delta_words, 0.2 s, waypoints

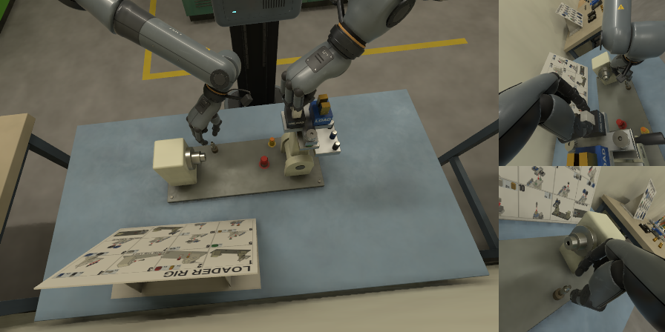R -160 646 382, -3 100 -5, -78 -5 -62, 12, tips 17 26 124, 25 66 125, 6 44 75, -13 40 67. L 78 433 338, -4 100 -1, 90 4 44, 5, tips 17 -30 124, 25 -60 126, 6 -44 68, -13 -41 61. Base. Camera 752, -5 92 40, 100 5 0

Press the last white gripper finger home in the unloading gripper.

R right 1 away 1 close 1t500500500i500500500m500500499r500500500 L right 1 up 1 tipaway 0 close 1i500499501m500500500r500501500 B500500500
